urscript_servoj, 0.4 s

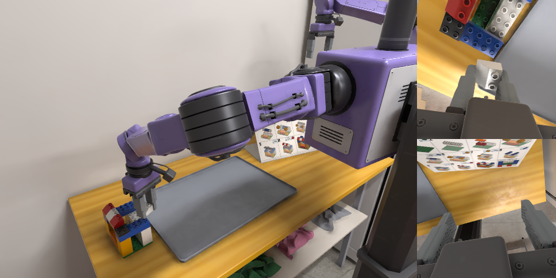R joints 127 53 75 93 65 131 172, 495 -278 474, 0 0 -100, 0 -100 0, 94. L joints 74 114 80 108 -70 -76 46, 278 580 143, -1 -1 -100, 50 -87 0, 31. Torso joints 842. Base. Camera -330 700 640, 80 -42 -43, -47 -88 -2
servoj([2.2204, 0.9331, 1.3110, 1.6263, 1.1307, 2.2926, 2.9984]) # right
rq_move(0) # right
servoj([1.2905, 1.9813, 1.3916, 1.8870, -1.2183, -1.3303, 0.7969]) # left
rq_move(171) # left
set_torso([0.842])
set_base([0.000, 0.000, 0.0000])

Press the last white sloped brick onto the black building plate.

servoj([1.3518, 1.8882, 1.3279, 1.5963, -1.1417, -1.3211, 0.2539]) # left
rq_move(255) # left
set_base([0.000, 0.000, 0.0001])
